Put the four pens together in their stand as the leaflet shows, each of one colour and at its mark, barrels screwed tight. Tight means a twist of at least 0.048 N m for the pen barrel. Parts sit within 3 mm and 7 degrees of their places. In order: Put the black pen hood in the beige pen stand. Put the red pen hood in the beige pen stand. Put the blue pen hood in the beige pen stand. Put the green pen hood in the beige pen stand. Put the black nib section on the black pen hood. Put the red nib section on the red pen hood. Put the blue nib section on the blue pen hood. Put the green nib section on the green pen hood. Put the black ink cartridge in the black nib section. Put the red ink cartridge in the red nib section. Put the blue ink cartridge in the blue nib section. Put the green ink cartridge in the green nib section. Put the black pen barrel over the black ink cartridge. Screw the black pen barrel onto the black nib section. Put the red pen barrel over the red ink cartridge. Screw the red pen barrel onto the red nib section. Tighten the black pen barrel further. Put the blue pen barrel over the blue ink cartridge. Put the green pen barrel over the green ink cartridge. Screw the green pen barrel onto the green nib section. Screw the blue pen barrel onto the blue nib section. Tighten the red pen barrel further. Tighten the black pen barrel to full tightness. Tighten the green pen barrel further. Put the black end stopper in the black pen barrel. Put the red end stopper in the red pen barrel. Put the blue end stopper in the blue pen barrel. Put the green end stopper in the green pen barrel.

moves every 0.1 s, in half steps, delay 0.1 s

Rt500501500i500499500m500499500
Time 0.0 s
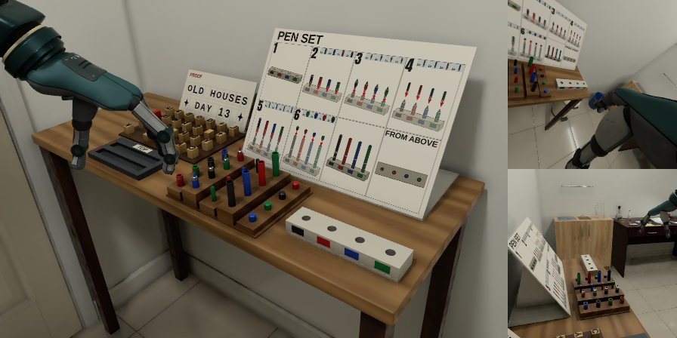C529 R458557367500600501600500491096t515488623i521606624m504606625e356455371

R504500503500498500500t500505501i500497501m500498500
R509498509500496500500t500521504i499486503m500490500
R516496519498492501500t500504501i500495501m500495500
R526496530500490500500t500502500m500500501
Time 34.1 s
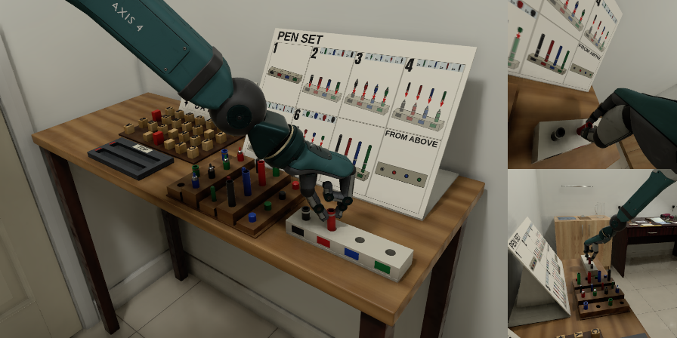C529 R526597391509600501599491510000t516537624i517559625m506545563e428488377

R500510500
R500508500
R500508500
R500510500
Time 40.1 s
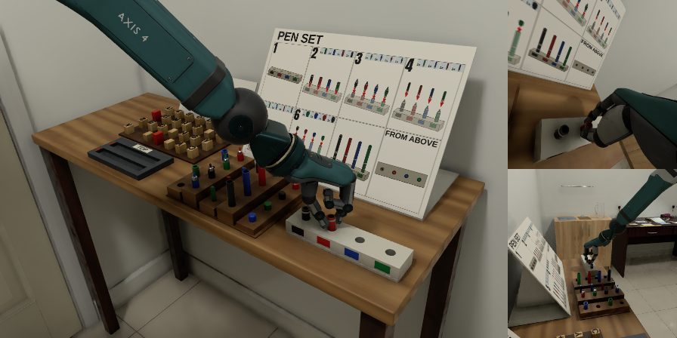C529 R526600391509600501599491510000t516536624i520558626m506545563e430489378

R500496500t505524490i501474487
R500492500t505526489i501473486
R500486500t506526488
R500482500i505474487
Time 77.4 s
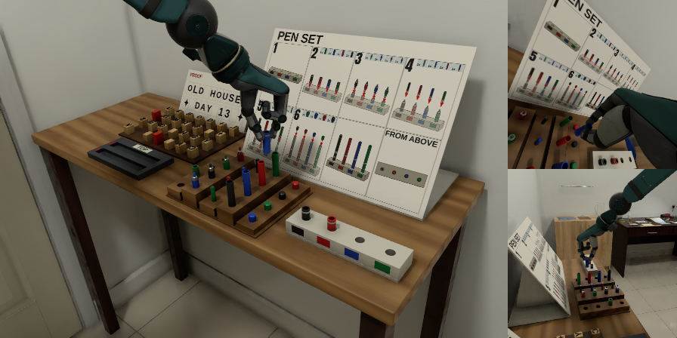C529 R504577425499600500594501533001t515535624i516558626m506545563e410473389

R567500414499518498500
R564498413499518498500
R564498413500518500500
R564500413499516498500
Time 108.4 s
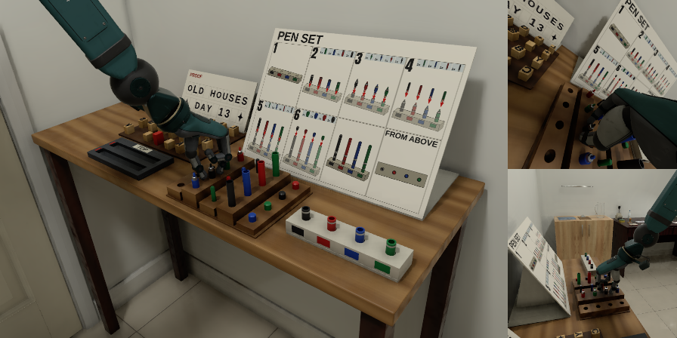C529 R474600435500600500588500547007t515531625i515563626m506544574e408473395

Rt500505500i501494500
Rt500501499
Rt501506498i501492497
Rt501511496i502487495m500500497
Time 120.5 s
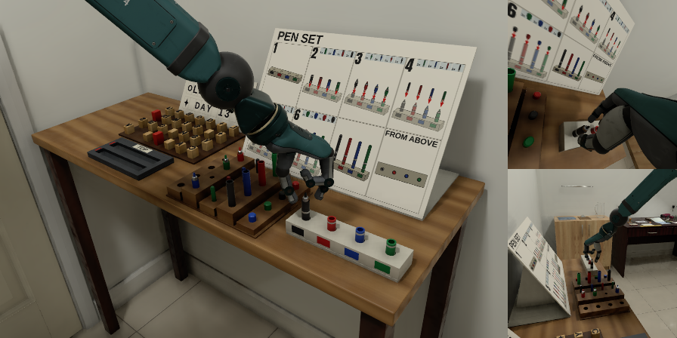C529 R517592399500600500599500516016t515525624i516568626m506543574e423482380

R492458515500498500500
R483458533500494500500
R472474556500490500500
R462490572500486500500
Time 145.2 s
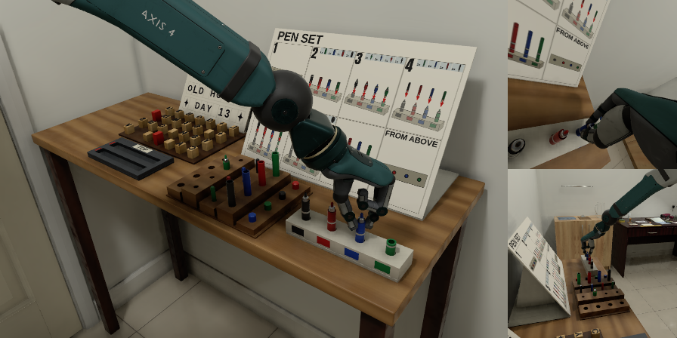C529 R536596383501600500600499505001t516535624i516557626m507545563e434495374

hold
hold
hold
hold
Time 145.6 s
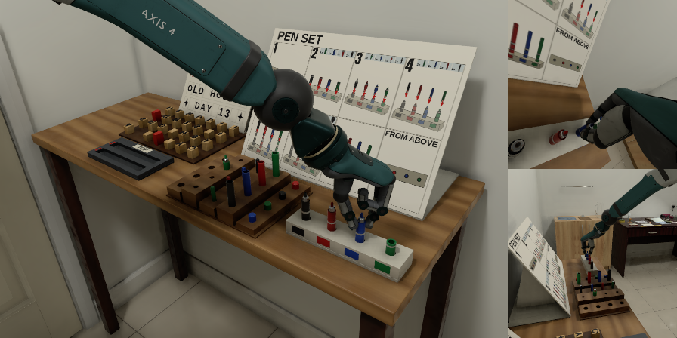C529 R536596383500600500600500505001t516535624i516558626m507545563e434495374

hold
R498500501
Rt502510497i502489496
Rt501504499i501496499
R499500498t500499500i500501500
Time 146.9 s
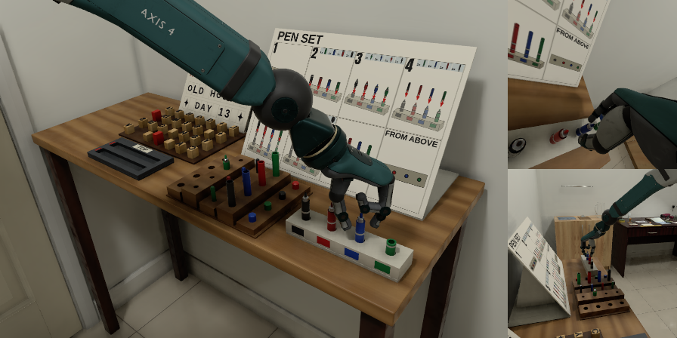C529 R536596383500600500600500505015t515526624i515568626m507543571e434495374

Rt500501500m500500502
Rm500500502
Rm500500502
hold
R500498500t500499500i500501500
R500492500
R500484500
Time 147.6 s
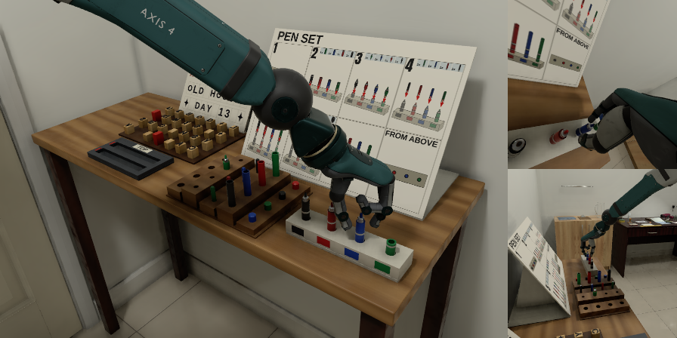C529 R536595383500600500600500505015t515526624i515568626m506543574e433494374

R500480500
R500478500
R499470503
R495464504
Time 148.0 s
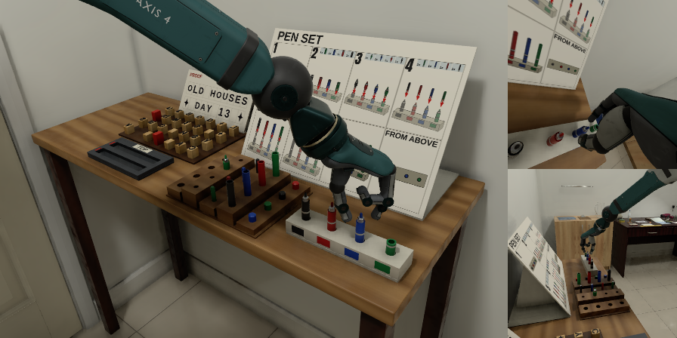C529 R536592383500600500600500505016t515525624i515569626m506543574e432493374

R487460515500498500500
R474464528500494500500
R457478545498492501500
R445492560500488500500
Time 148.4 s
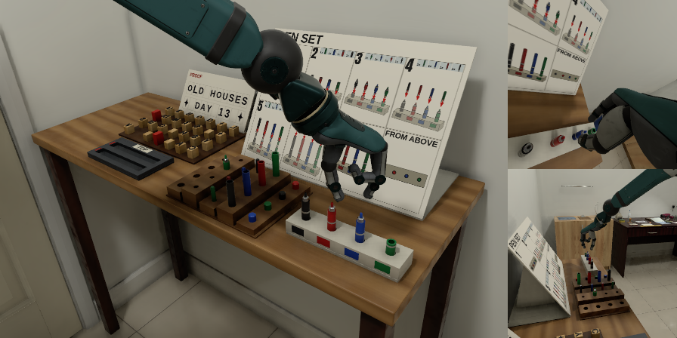C529 R532584387500600500600500507016t515525624i515569626m506543574e428487375

R436500569500488500500
R430500576501486502500
R428500580499484503500
R428500580499484503500
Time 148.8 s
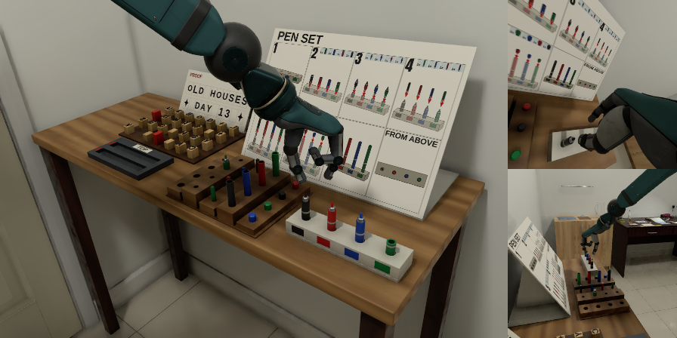C529 R519584401501600500599499517016t515525624i515569626m506543574e421480380

R430502581500484500500
R432502580500482500500
R433502582500482500500
R431500582501482502500
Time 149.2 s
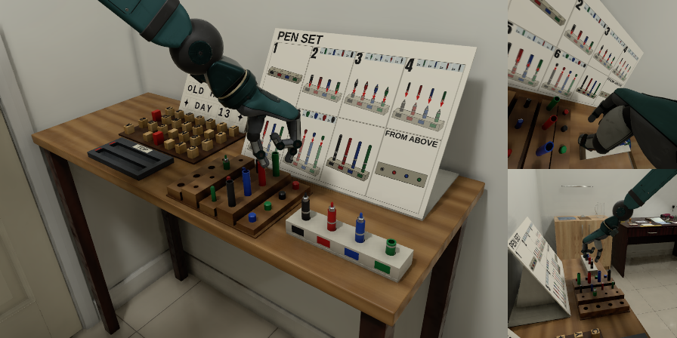C529 R504584417501600499596500529016t515525624i515569626m506543574e414475385

R429500583501482502500
R428500582501480502500
R430500576501482502500
R437504566501484502500
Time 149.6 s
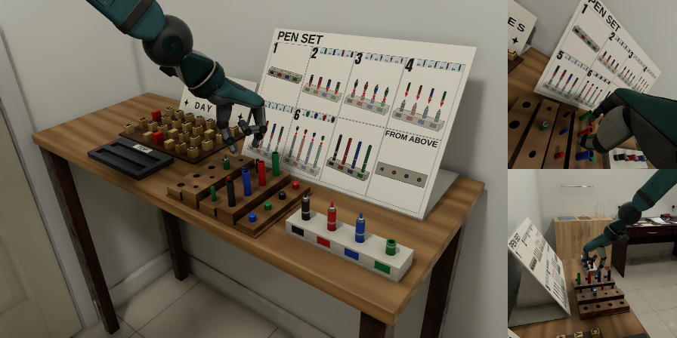C529 R490584433500600500591500542016t515525624i515569626m506543574e407471390

R452516552500488500500
R469530537500490500500
R485538523
R493534512
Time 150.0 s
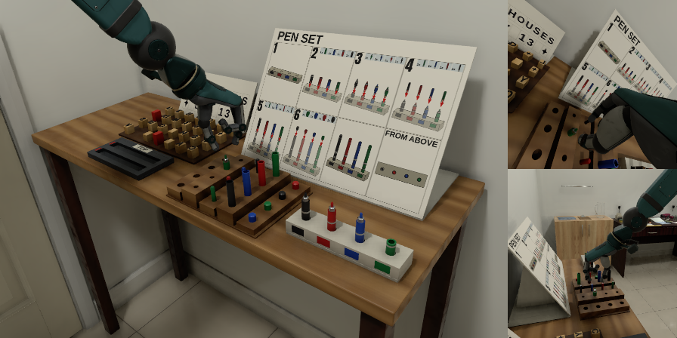C529 R481588442500600500587500549016t515525624i515569626m506543574e405471395

R497526504
R498516501
R500510500
R500508500
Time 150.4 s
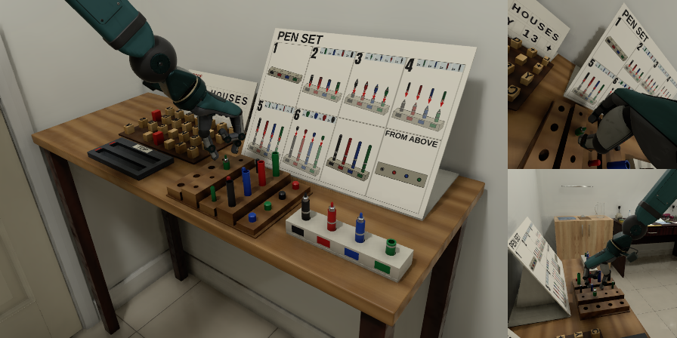C529 R481593443500600500587500549016t515525624i515569626m506543574e407473397

hold
R500502500
hold
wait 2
R500504500t500503499i500496499
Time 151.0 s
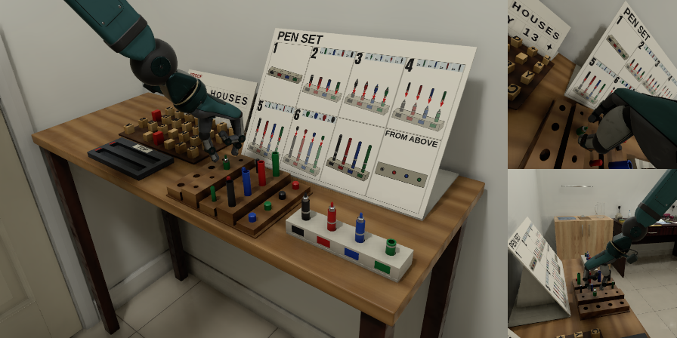C529 R481594443500600500587500549016t515525624i515569626m506543574e408474397

R500508500t501508498i501492498m500500498
R502512499t500503500i500497500m500500499
R502514499t500506499i500495499m500500498
R500516500t501509498i501490497m500500497
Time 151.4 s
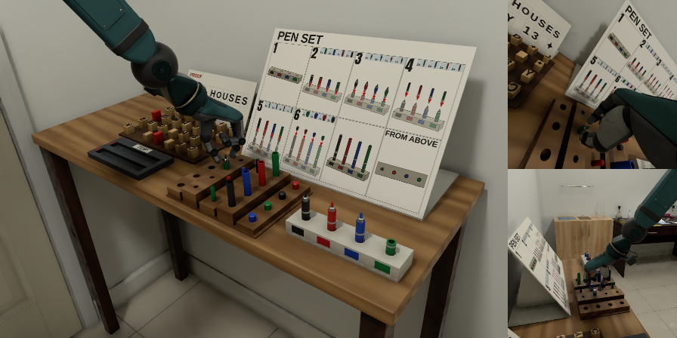C529 R481596443500600500587500549008t515531623i516563625m506543573e409475398

R498514501t500496501i499503501m500500501
R498512501
R498512501t499491502i499509502
R500506500500500500500t500497501i500503500
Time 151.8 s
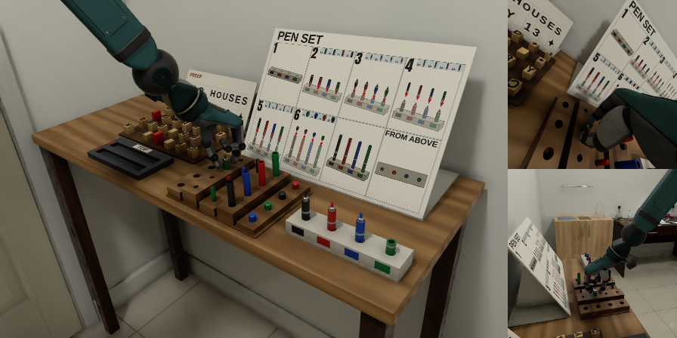C529 R481599443500600500587500549010t515529624i515565626m506543573e410476398

R500502500m500500501
Rt500507500i500495500
hold
Rt500506500i500495500
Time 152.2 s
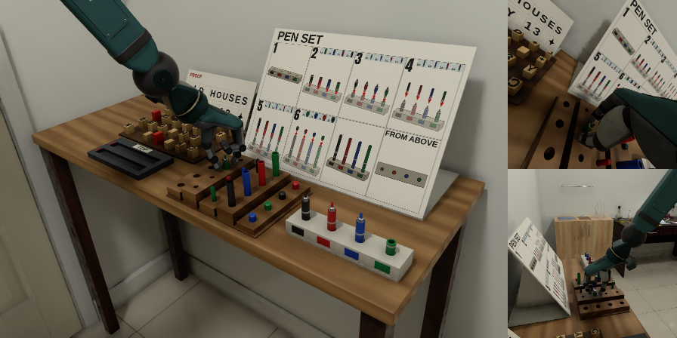C529 R481599443500600500587500549009t515530625i515565626m506543574e411476399

Rt500505500i500494500
Rt500505500i501495500
Rt500503500
Rt500506498i501494498m500500499
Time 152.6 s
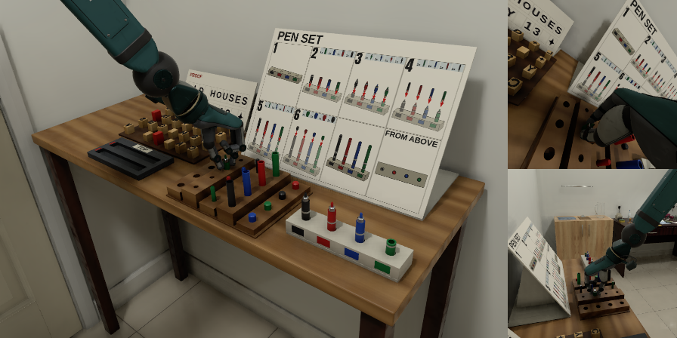C529 R481599443500600500587500549002t515535625i516560626m506543574e411476399

Rt501511496i501489496m500500497
Rt501515494i502485494
Ri502486495m500500497
Rt501515495i502486495m500500497
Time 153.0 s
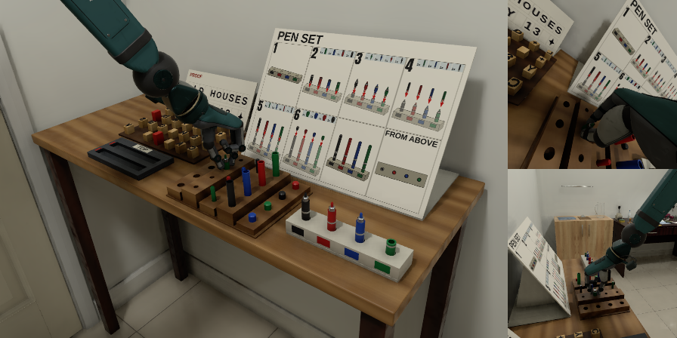C529 R481599443500600500587500549000t515536624i516558625m506543572e411476399

Rm500500497
Rm500500497
R500498500
R500490500m500500497
R500482500
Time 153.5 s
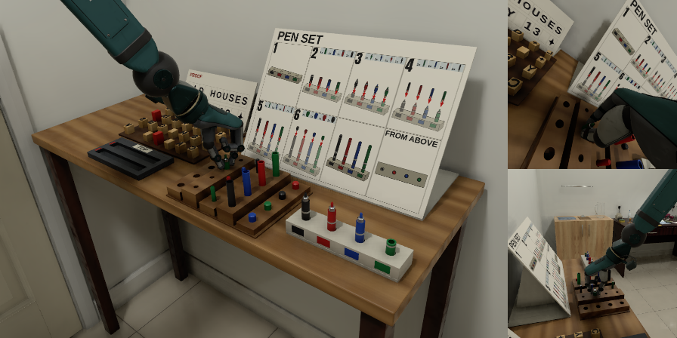C529 R481599443500600500587500549000t515536624i516558625m507544568e411476399

R500478500t502515495m500500497
R500478500
R500474500m500501497
R500468500
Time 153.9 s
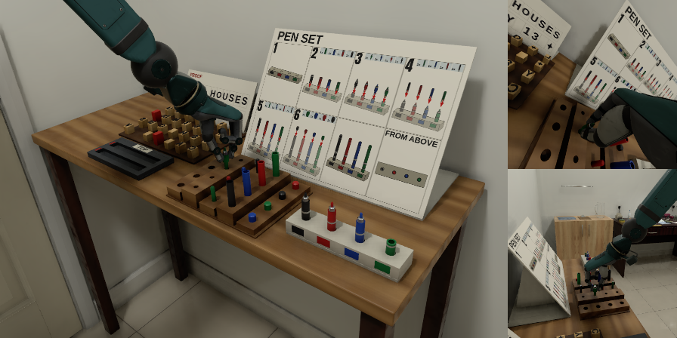C529 R481595443500600500587500549000t515536624i516558625m507544565e409474398

R500456500
R503448496
R514436487500504500500
R525432474500508500500
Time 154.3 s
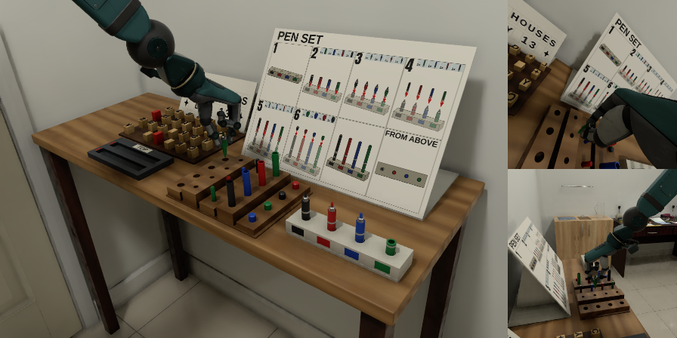C529 R482583442500600500587500549001t515536624i516558625m507545563e403469394

R543450452500512500500
R560472435500516500500
R571488426500520500500
R572494420500520500500
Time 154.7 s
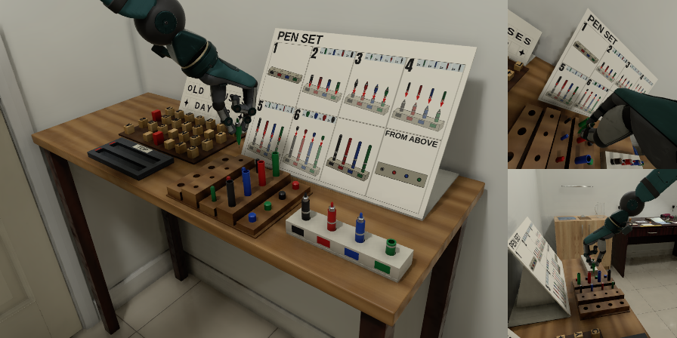C529 R491576432500600500591500540001t515536624i516558625m507545563e402468390

R573500418500518500500
R575502417500518500500
R575502417500518500500
R573498418500518500500
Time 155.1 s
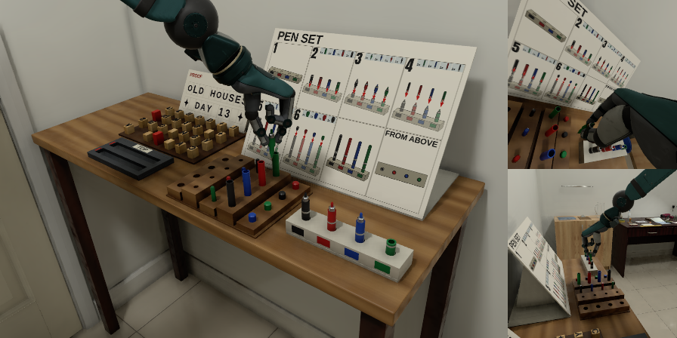C529 R506576416499600500596500527001t515536624i516558625m507545563e409471385

R573498418499516498500
R572500416499516498500
R572500416499516498500
R575498417499514498500
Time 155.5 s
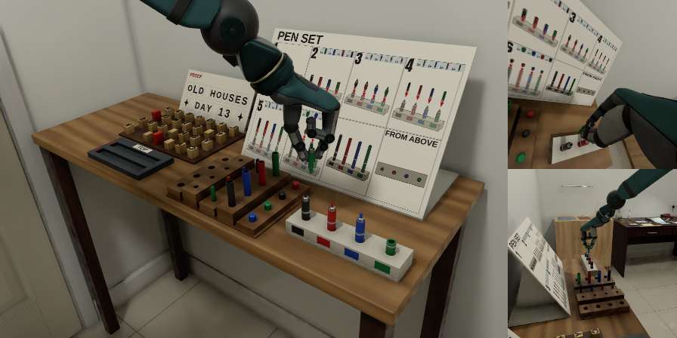C529 R521576400499600500599501515001t515536624i516558625m507545563e418477381

R574498419499514498500
R571500421500514500500
R562502427500512500500
R555508435499510498500
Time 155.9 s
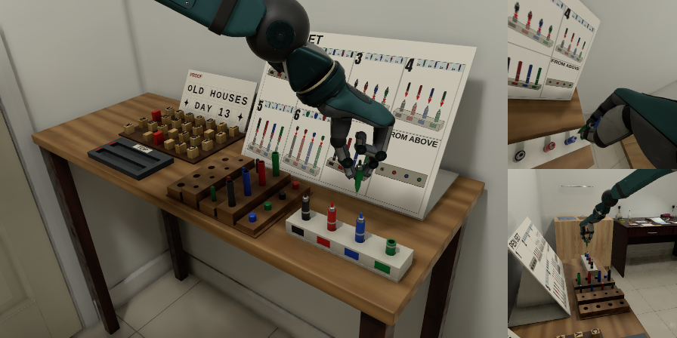C529 R538576383499600500600501504001t515536624i516558625m507545563e429488374

R543522452499508498500
R531536467
R515540481499502498500
R505534493
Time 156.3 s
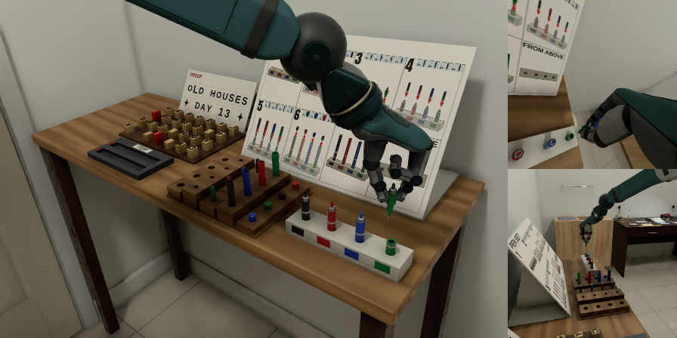C529 R545581376499600500600501501001t515536624i516558625m507545563e434494371

R499524498
R500516500
R500514500
R500510500
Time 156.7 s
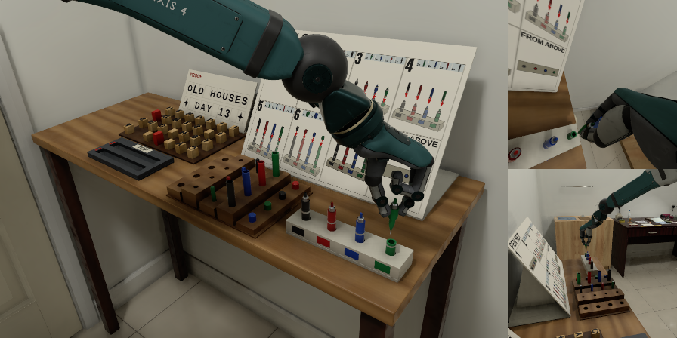C529 R545586375500600500600500501001t515536624i516558625m507545563e435497371

R500506500
hold
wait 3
R500502500
R503506501
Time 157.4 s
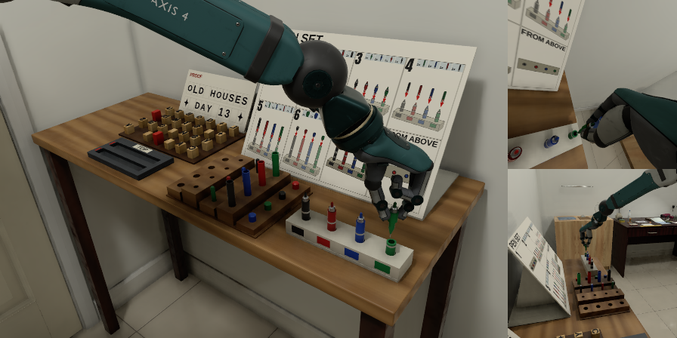C529 R545587375500600500600500501001t515536624i516558625m507545563e436498371

R503510501
R502510499
R500512500
R500512500
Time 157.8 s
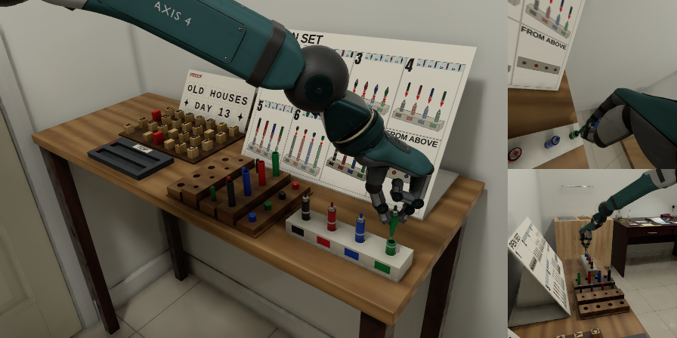C529 R545588375500600500600500501001t515536624i516558625m507545563e436499371

R500514500
R499512498
R497510499
R498510501
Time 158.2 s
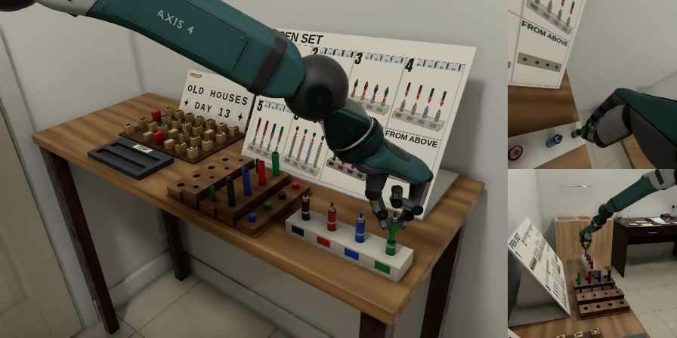C529 R545591375500600500600500501001t515536624i516558625m507545563e437500371

R501512502
R503512501
R500510500
R498510501
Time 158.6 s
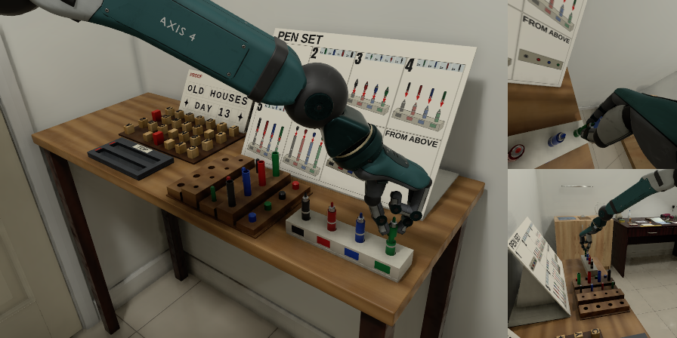C529 R545593375500600500600500501001t515536624i516558625m507545563e438501371

R498510501
R500510500
R500510500
R500508500
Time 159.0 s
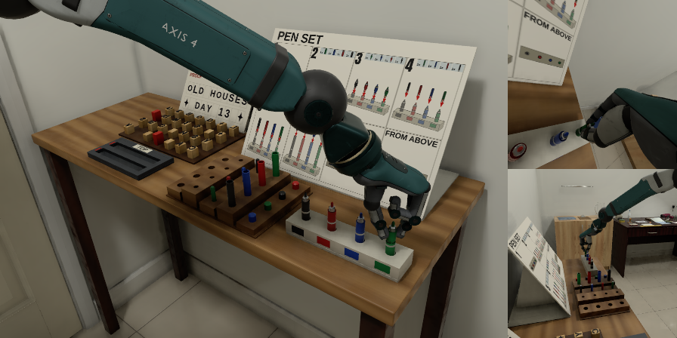C529 R545596375500600500600500501001t515536624i516558625m507545563e438502371

R500508500
R500510500
R500510500
R500500500
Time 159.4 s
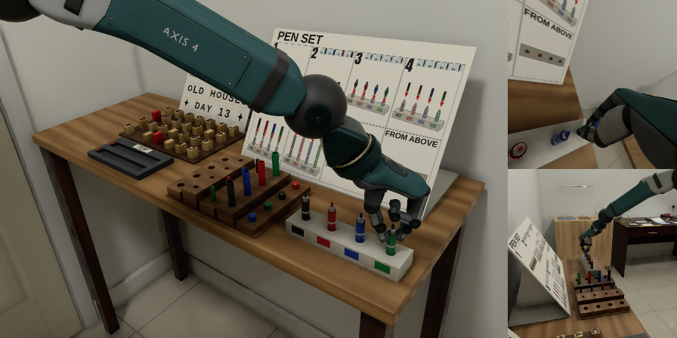C529 R545597375500600500600500501001t515536624i516558625m507545563e438503371

hold
hold
hold
hold
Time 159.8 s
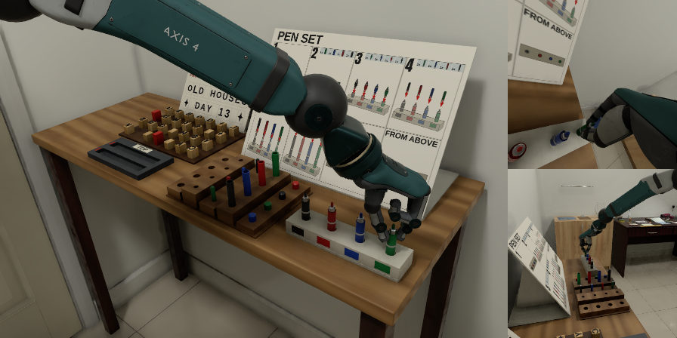C529 R545596375500600500600500501001t515536624i516558625m507545563e438503371

hold
hold
R497500499t502511496i502489496
Rt501504499i501496499
R500500500t500499500i500501500
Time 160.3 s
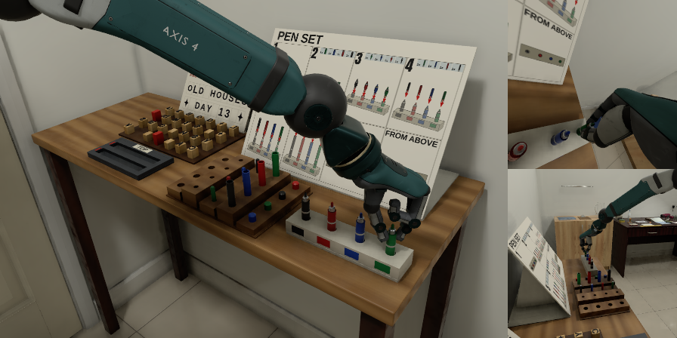C529 R545596375500600500600500501001t516536624i516559625m507545563e438503371

Rt500497500i500503500
Rt500495500i499505500
Rt500491500i499508500m500499505
Rt499493500i499506500m500499504
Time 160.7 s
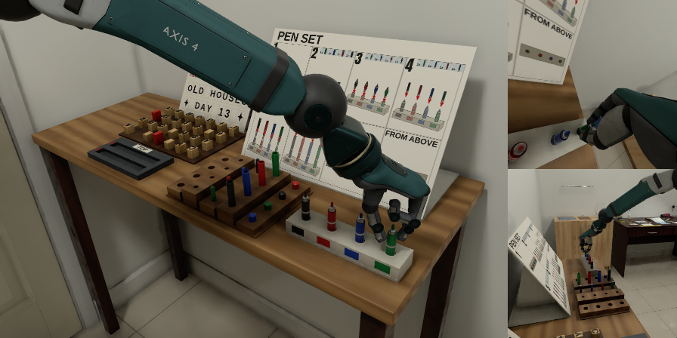C529 R545596375500600500600500501009t516530624i515564626m507544564e438503371

Ri500503500m500499508
Rt500499500
Rm500501504
Rm500500502
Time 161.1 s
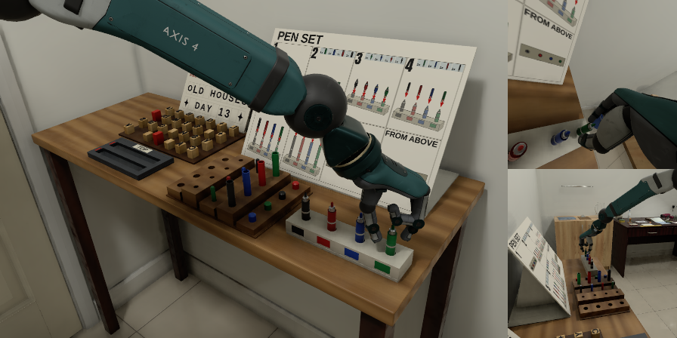C529 R545596375500600500600500501015t515526624i515568626m507544572e438503371

Rm499500502
hold
Rm500500502
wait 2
R500492500t500503499i500496499
R500484500t501508498i501492498m500500498
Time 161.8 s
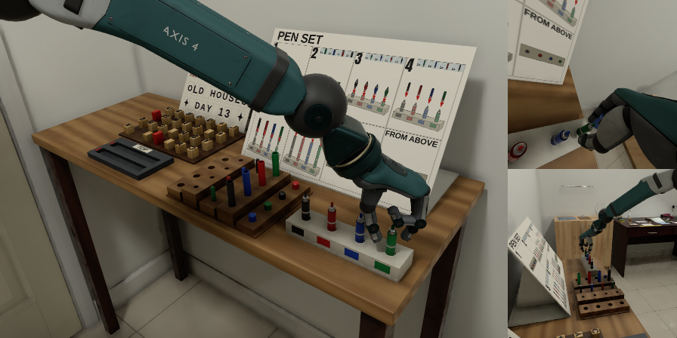C529 R545596375500600500600500501014t515526624i515568626m507543574e438503371

R500478500t500503499i500497499m500501500
R500478500t500506499i500495499m500500498
R500470500t500509498i501491498m500500497
R497462504t501510497i502490497
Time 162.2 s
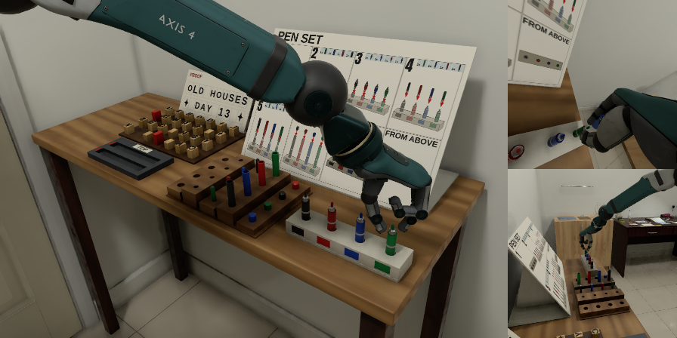C529 R545592375500600500600500501005t516533623i516561624m507543573e437501371

R488460517500498500500t499494502i499506502m500500502
R477464536500494500500t499490503m500500502
R463476556500492500500m500500502
R448490572500488500500m499500502
